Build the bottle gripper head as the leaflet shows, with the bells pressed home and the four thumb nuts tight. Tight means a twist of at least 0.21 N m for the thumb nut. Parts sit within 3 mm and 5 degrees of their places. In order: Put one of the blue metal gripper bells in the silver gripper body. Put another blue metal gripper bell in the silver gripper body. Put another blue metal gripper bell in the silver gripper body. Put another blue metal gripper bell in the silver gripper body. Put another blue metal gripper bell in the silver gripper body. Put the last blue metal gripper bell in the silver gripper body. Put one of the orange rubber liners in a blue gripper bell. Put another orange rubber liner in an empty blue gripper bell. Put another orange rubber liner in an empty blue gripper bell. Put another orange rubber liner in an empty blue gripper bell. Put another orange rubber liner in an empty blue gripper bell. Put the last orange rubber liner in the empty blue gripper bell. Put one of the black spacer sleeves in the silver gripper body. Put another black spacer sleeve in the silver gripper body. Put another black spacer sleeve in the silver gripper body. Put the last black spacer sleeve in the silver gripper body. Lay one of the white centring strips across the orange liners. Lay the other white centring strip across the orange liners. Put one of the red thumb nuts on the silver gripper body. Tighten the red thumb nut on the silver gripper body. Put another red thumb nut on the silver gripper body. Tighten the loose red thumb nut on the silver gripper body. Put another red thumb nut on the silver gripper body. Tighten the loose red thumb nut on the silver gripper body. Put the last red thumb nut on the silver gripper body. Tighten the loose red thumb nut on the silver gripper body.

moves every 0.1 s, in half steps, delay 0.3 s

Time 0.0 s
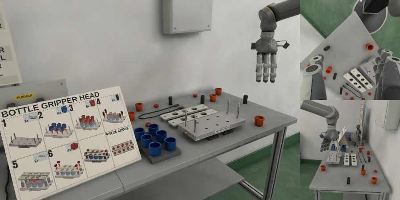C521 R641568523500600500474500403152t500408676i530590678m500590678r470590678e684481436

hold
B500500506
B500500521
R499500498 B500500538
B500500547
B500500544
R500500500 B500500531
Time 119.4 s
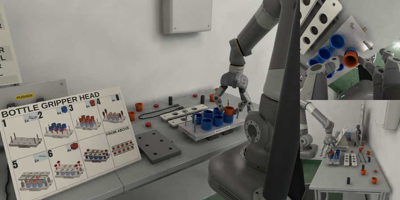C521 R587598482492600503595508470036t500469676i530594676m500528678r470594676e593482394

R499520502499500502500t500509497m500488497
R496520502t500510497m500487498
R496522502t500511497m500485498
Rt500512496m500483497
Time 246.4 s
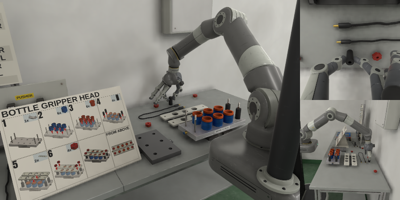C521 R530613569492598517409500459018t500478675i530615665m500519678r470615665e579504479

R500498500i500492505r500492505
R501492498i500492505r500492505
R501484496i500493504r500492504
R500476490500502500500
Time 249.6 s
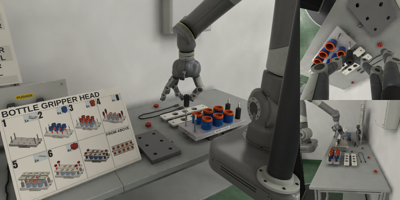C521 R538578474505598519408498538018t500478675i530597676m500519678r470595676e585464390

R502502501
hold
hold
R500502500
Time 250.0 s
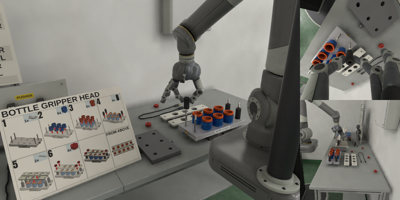C521 R538579475505598519408498538018t500478675i530597676m500519678r470595676e585464391

R500504500
R500504500
R500504500
hold
hold
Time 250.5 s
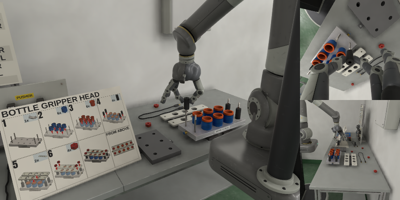C521 R538580475505598519408498538018t500478675i530597676m500519678r470595676e585464392

hold
R499500502497500500500
R498500503
R499500504499500502500
hold
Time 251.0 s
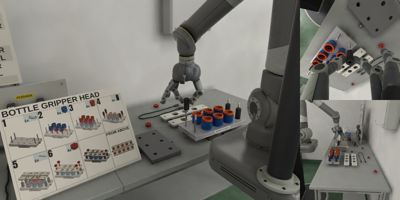C521 R538580474505598518408498538018t500478675i530597676m500519678r470595676e585464392

hold
hold
R501500498
R501502498
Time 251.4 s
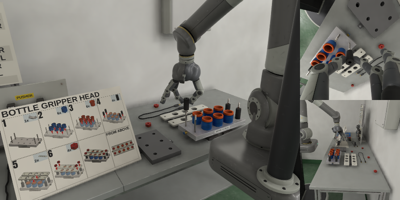C521 R537581475505598517408498538018t500478675i530597676m500519678r470595676e585464393

R500504497
R498506499
R499506502
R500506503
R502504501
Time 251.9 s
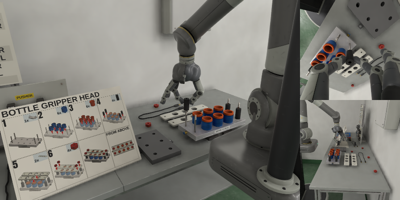C521 R537581475505598517408498538018t500478675i530597676m500519678r470595676e585464393

hold
R500502500
R500502500
hold
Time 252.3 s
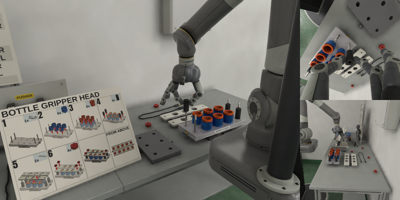C521 R537582475505598517408498538018t500478675i530597676m500519678r470595676e584464394

hold
R501504498
R501508498
R500512500
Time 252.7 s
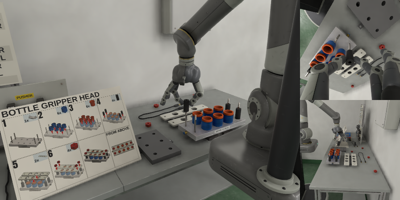C521 R537582475505598517408498538018t500478675i530597676m500519678r470595676e584464394

R500514500
R500518500
R500522500
R500526500
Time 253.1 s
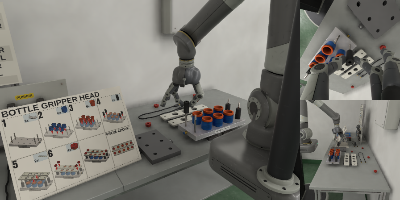C521 R538586475505598517408498538018t500478675i530597676m500519678r470595676e584464396

R500532500
R500530503
R500528500
R498528499
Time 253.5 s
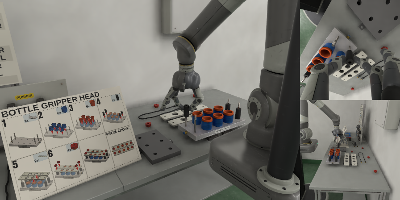C521 R537591475505598517408498538018t500478675i530597676m500519678r470595676e584464401

R498528499
R500524500
R500520500
R500516500
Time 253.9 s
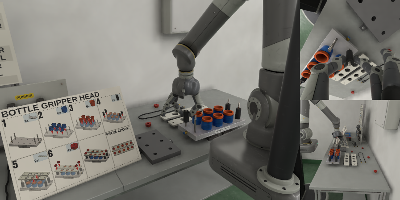C521 R537597475505598517408498538018t500477675i530597676m500519678r470595676e583464407

R500512500
R498508499
hold
R500502500
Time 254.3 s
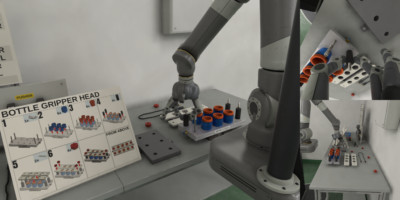C521 R537601475505598517408498538018t500477675i530597676m500519678r470595676e582464410

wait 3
Rt500505499m500493498
Rt500499500m500499500
Rt500498500m500501500
Rt500497500m500503500
Rt500497500m500504500
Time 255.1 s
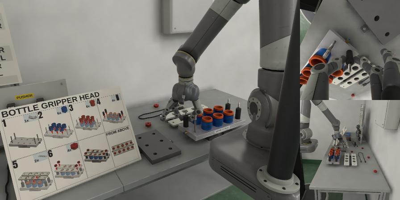C521 R537602475505598517408498538019t500477676i530597676m500519678r470595676e582464411

Rt500492500i500508496m500509500r500508496
Ri500516491m500509500r500519490
Rt500495500i500520487r500520488
Ri500515489r500518488
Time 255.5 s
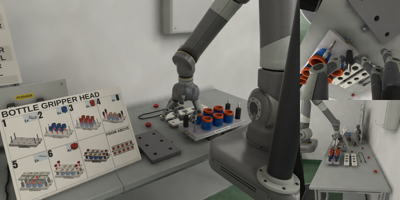C521 R537602475505598517408498538028t500472676i530599675m500524678r470596675e582464411

Ri500510492r500512491
Ri500509492r500508493
Ri500505496
Ri500505496r500502498
